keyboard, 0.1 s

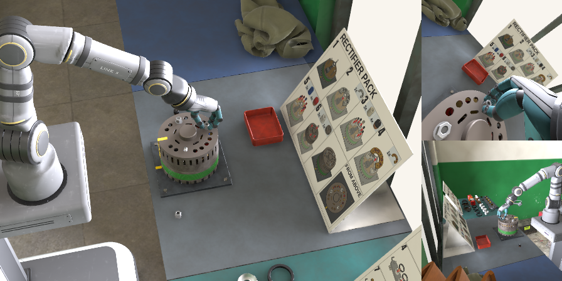R -35 1146 1023, 0 100 -1, 99 1 16, 6, tips 13 30 104, 20 48 105, 5 48 105. Base. Camera 1279, -2 76 65, 100 2 0

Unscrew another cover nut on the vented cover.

> q6 x6
